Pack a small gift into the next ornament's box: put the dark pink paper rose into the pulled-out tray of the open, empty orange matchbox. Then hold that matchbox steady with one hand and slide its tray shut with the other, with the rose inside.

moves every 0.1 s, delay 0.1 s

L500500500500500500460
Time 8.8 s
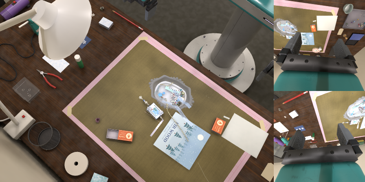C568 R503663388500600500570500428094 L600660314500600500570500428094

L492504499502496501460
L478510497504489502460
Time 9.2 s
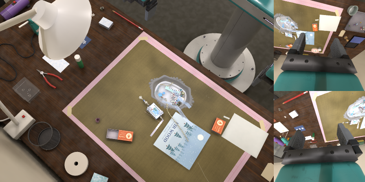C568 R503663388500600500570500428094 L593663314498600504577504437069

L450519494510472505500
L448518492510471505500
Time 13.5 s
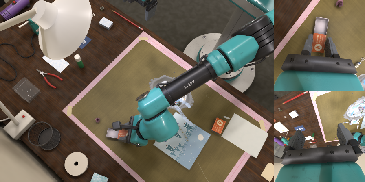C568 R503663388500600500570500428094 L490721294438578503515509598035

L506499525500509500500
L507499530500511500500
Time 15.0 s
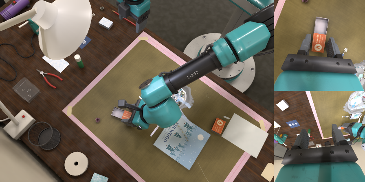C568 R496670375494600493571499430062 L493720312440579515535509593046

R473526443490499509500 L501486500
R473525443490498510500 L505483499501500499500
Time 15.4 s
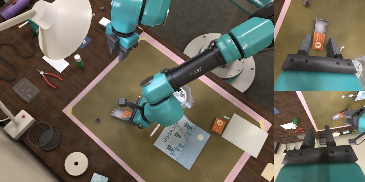C568 R485681350481596479573500432030 L495714311441579516535508593046

R473526445489498509500 L523477498501500495500
R474529447490498510500 L528477498501500494500
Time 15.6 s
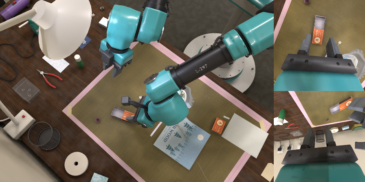C568 R481685341477594473574499432030 L498711311443580516536507593046

R474533447490498510500 L530479498501500494500
R476537451490499509500 L532484497501500494500
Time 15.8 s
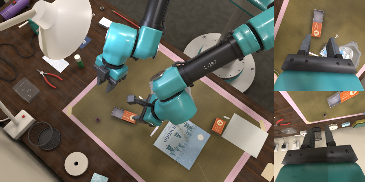C568 R474693327470589465575500434030 L506705311447583517536504593046

R478541456490499509500 L533488497501500495500
R483539465493499506500 L529494498501499496500
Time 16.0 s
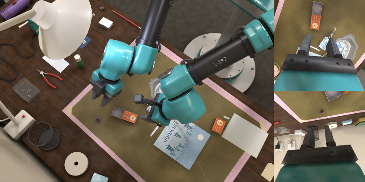C568 R469701317465584459575500434030 L512701310450585517536502593046

R488533475496499503500 L523500499501500497500
R492526484 L516505499501500498500
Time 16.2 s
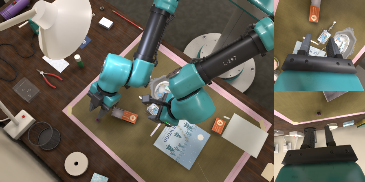C568 R466708311463581456576500435030 L517700310452586517535501594046

R494520491 L510506499
R496511496 L505504500
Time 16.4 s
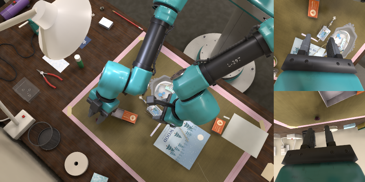C568 R464715307462580454576500435030 L521702309453586518535500594046

hold
L500500500
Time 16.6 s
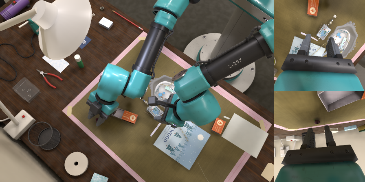C568 R464717306462580454576500435030 L522702309453586518535500594046

hold
R500501499500500500494
R498508497
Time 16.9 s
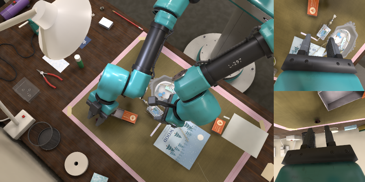C568 R464716306462580454576500435030 L522702309453587518535500594046

R496514496
R497514497
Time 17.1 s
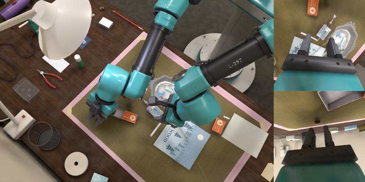C568 R463717306462580454576500435026 L522702309453587518535500594046

R498508499
hold
